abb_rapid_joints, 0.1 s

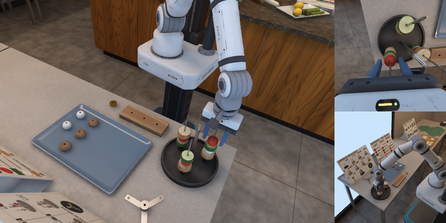R joints -51 37 97 0 46 44, 420 436 136, 0 0 -100, 11 -99 0, 48. Torso joints 522. Base. Camera 931 534 708, -63 -35 -70, -57 82 10
MoveAbsJ [-50.5,37.1,96.8,-0.1,46.0,44.4], vmax, fine, tool0;
g_MoveTo 48.1;
Set_torso [522.3];
Set_base [0.0,0.0,0.0];

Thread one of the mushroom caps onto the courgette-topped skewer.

MoveAbsJ [-50.5,36.9,96.7,-0.1,46.2,44.4], vmax, fine, tool0;
Set_base [0.2,0.0,0.0];
